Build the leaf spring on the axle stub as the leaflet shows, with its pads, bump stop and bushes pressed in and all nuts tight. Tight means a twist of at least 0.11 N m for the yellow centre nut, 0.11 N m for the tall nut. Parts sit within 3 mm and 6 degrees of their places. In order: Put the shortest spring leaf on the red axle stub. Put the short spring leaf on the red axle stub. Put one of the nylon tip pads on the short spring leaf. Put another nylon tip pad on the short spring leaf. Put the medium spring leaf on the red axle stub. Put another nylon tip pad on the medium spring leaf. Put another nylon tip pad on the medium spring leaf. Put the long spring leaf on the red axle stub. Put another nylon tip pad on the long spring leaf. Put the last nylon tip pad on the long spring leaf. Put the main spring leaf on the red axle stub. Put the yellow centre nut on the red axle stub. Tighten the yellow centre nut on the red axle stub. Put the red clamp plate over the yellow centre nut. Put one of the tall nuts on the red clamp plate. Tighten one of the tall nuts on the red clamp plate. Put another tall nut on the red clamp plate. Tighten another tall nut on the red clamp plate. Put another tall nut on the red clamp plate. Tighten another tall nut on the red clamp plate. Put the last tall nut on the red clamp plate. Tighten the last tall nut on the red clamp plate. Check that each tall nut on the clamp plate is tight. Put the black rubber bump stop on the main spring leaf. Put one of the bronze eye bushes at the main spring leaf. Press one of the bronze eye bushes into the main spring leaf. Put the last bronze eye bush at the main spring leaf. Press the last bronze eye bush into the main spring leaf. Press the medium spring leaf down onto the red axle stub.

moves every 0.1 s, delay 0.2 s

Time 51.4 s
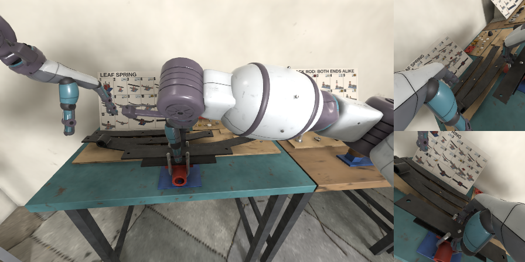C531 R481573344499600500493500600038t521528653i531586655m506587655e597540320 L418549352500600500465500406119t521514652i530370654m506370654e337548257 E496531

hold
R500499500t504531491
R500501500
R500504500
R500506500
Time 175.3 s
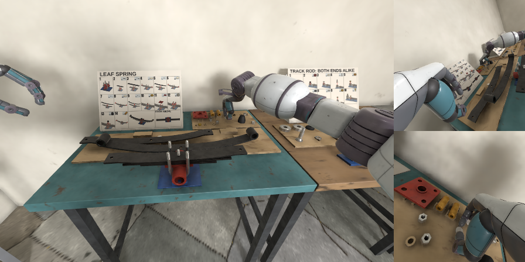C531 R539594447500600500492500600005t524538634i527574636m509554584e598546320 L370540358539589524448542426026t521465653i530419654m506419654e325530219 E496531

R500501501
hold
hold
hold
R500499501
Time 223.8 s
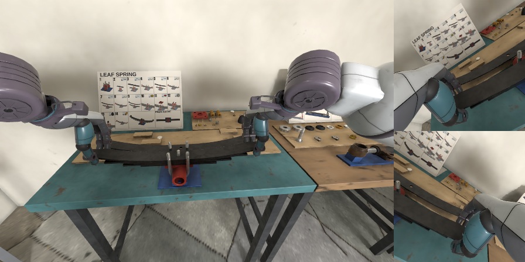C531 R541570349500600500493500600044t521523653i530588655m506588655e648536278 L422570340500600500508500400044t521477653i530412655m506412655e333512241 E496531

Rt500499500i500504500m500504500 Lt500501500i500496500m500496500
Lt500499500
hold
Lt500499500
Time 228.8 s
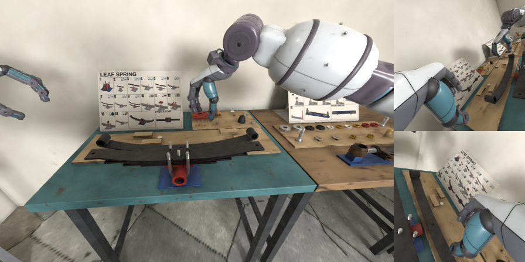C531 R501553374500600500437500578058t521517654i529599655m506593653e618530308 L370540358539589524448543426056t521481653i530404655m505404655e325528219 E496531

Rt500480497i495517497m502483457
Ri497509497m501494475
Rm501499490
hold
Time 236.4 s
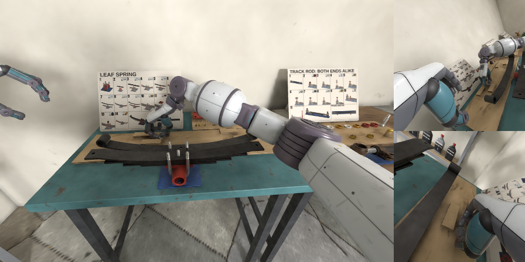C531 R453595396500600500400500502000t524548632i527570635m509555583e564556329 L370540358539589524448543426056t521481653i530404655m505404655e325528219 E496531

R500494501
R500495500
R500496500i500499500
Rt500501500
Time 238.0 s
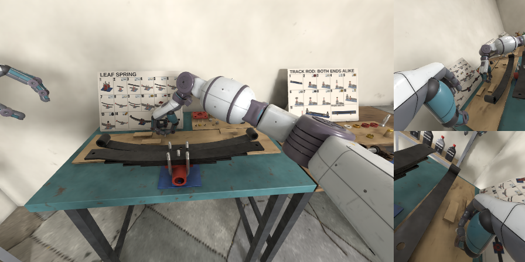C531 R461591396500600500400500502000t524549633i527568635m509555583e571554328 L370540358539589524448543426056t521481653i530404655m505404655e325528219 E496531

R506505500
hold
R501501500
hold
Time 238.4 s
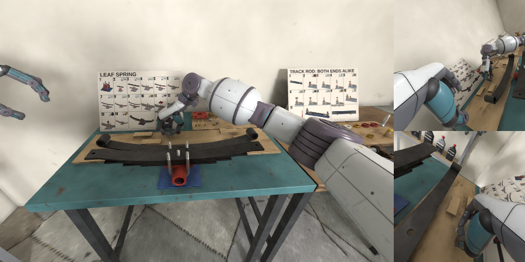C531 R466592397500600500400500502000t524549633i527568635m509555583e574555327 L370540358539589524448543426056t521481653i530404655m506404655e325528219 E496531

hold
R498501500
R496501500
R496501500
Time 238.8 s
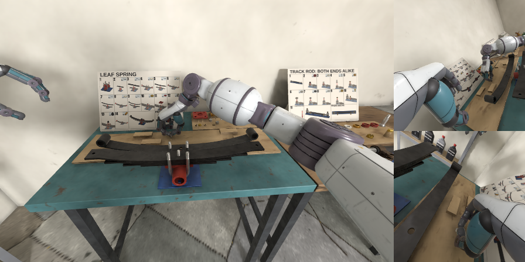C531 R466593397500600500400500502000t524549633i527568635m509555583e575555327 L370540358539589524448543426056t521481653i530404655m505404655e325528219 E496531

R497501500
R497502499
R497502499
R497502500
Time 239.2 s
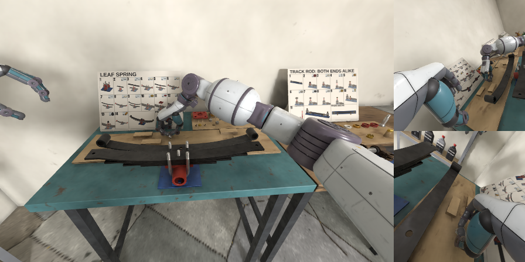C531 R465593397500600500400500502000t524549633i527568635m509555583e573555327 L370540358539589524448543426056t521481653i530404655m505404655e325528219 E496531

R497502500
R498502500
hold
hold
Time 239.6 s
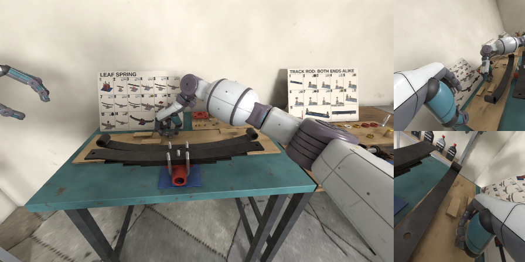C531 R463593397500600500400500502000t524549632i527568635m509555583e572556327 L370540358539589524448543426056t521481653i530404655m506404655e325528219 E496531

Ri500498499
Rt500501500i500499500
Rt500499500i500501500
hold
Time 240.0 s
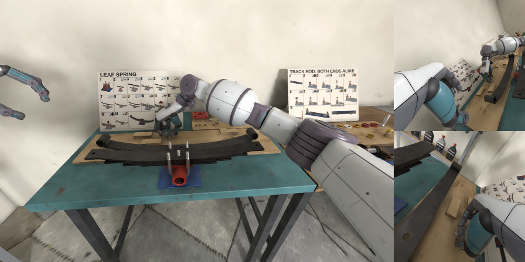C531 R463594397500600500400500502000t524549632i527568635m509555583e572556327 L370540358539589524448543426056t521481653i530404655m505404655e325528219 E496531

Rt500498500i500502500
Rt500497500i499503500m500500502
Rt500493500i499506500m500499505
Rt500490501i499508500m500500507
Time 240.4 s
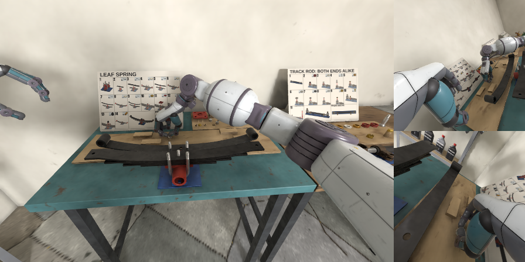C531 R463594397500600500400500502000t524548632i527569635m509555583e572556327 L370540358539589524448543426056t521481653i530404655m505404655e325528219 E496531

Rt500489501i499510500m500500506
Rt500492500i499508500m500500504
Rt500495500m500500503
hold
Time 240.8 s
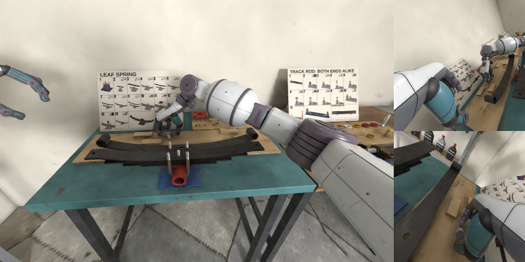C531 R463594397500600500400500502007t524539633i526578635m509554590e572556327 L370540358539589524448543426056t521481653i530404655m505404655e325528219 E496531

hold
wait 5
R501497500
R502494501
R504494501
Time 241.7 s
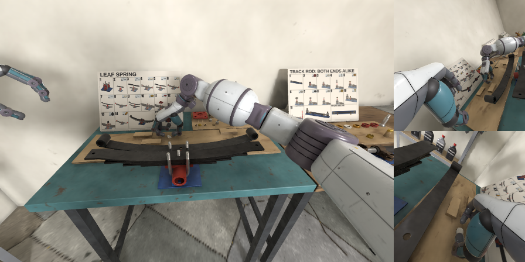C531 R463594397500600500400500502014t524534633i526583635m509554593e572556327 L370540358539589524448543426056t521481653i530404655m505404655e325528219 E496531

R506497501e505496500
R509499502
R510499502
R506500501
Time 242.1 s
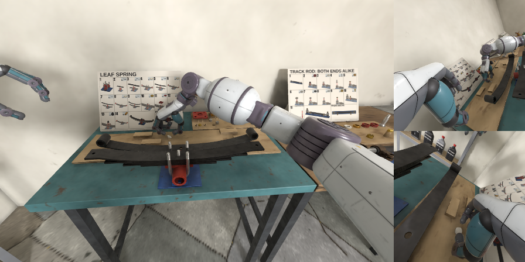C531 R465591397500600500400500502014t524534633i526583635m509554593e574554327 L370540358539589524448543426056t521481653i530404655m505404655e325528219 E496531

R502502500
R500504500
R499503500
R499503500
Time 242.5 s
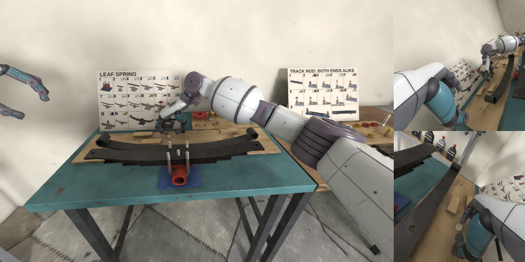C531 R467591397500600500400500501014t524534633i526583635m509554593e575554327 L370540358539589524448543426056t521481653i530404655m505404655e325528219 E496531

R499502500
R499502500
hold
hold
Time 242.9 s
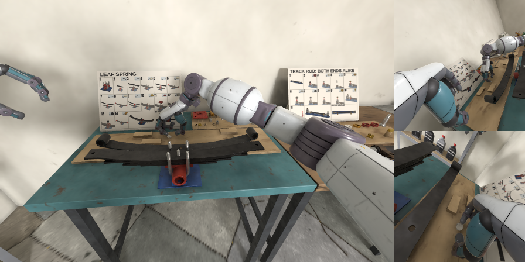C531 R467593397500600500400500502014t524534633i526583635m509554593e575555327 L370540358539589524448543426056t521481653i530404655m505404655e325528219 E496531

hold
hold
R501497500
R501495500
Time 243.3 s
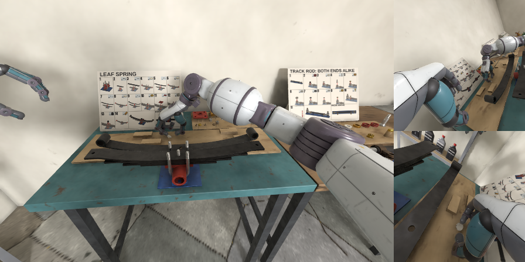C531 R467593397500600500400500502014t524534633i526583635m509554593e575555327 L370540358539589524448543426056t521481653i530404655m505404655e325528219 E496531

R503496500
R504499500
R504502500
R502503500
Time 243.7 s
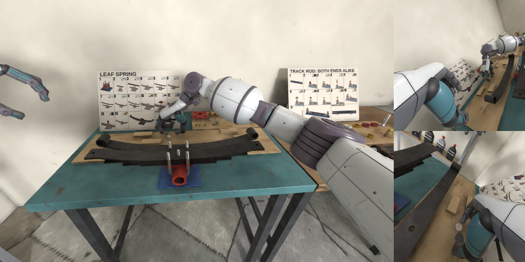C531 R468591397500600500400500502014t524534633i526583635m509554593e576555327 L370540358539589524448543426056t521481653i530404655m505404655e325528219 E496531

R500504500
R498503500
R497503499
R498502499
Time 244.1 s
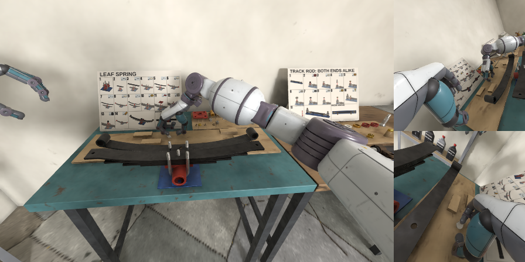C531 R469592397500600500400500502014t524534633i526583635m509554593e576555326 L370540358539589524448543426056t521481653i530404655m506404655e325528219 E496531

R499501500
hold
hold
hold
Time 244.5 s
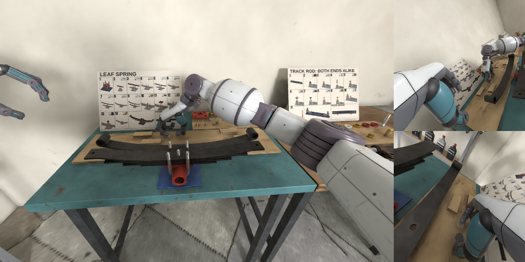C531 R468593397500600500400500502014t524534633i526583635m509554593e576556326 L370540358539589524448543426056t521481653i530404655m505404655e325528219 E496531

R500499500t500503500i500497500
R499497499t500502499i500498499
R496497499t501507498i501494498m500500497
R492499500t500501500i500498500m500500501
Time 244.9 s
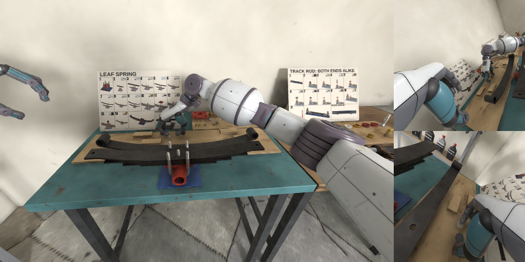C531 R468593397500600500400500502012t524535633i526582635m509554593e576556326 L370540358539589524448543426056t521481653i530404655m505404655e325528219 E496531

R490500500t500501500i500497500m500500499e492496502
R490501500t501505498i501494498m500500497
R494501499t500499501i500501501m500500501
R498503499
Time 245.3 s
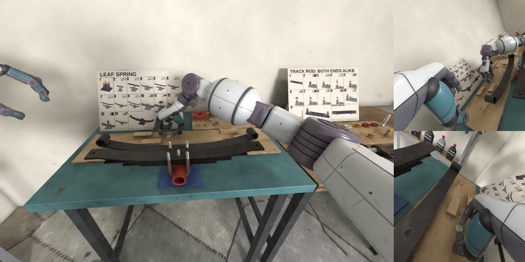C531 R464593397500600500400500501008t524538632i526578635m509554592e573555327 L370540358539589524448543426056t521481653i530404655m505404655e325528219 E496531

Rm500500503
hold
hold
hold
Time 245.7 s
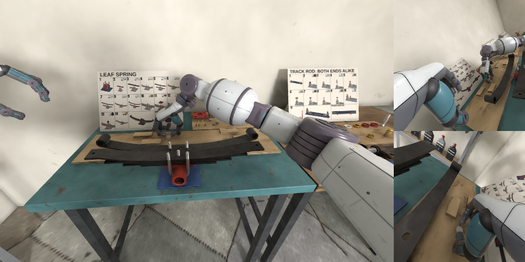C531 R463593397500600500400500502009t524537633i526579635m509554593e572555327 L370540358539589524448543426056t521481653i530404655m505404655e325528219 E496531

R500501501
R500503501
R499504501
R499503500
R499502500
hold
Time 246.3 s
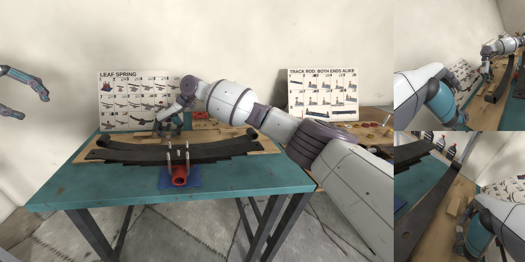C531 R463594397500600500400500502009t524537634i526579636m509554593e572556327 L370540358539589524448543426056t521481653i530404655m505404655e325528219 E496531

hold
hold
R499499500
R498499500
R498499500
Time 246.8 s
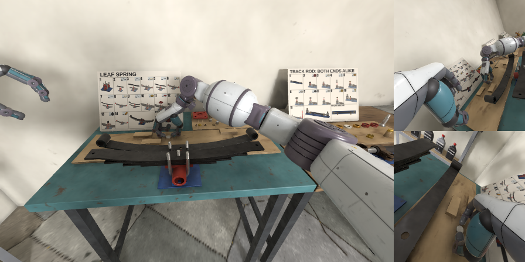C531 R463595397500600500400500502009t524537634i526579636m509554593e572556327 L370540358539589524448543426056t521481653i530404655m505404655e325528219 E496531

hold
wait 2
Rt500506500i500496500
Rt500507500i500495500
Ri501495500
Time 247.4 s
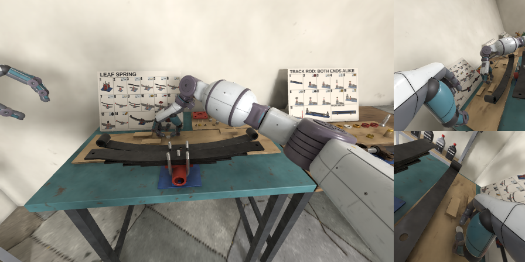C531 R462595397500600500400500502009t524537634i526579636m509554593e571556327 L370540358539589524448543426056t521481653i530404655m505404655e325528219 E496531

Ri501495500
Rt500502500i501495500
Rt500502500i500495500
Rt500503500i500495500
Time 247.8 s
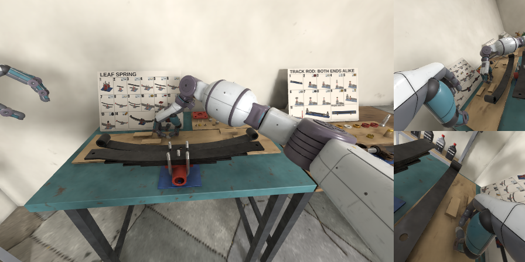C531 R462595397500600500400500502000t524543634i527574636m509554593e571556327 L370540358539589524448543426056t521481653i530404655m505404655e325528219 E496531

Rt500504500i500495500
R500501500t500505499i500500499
Rt500501499i500498499
Rt501502498i501496497m500500497
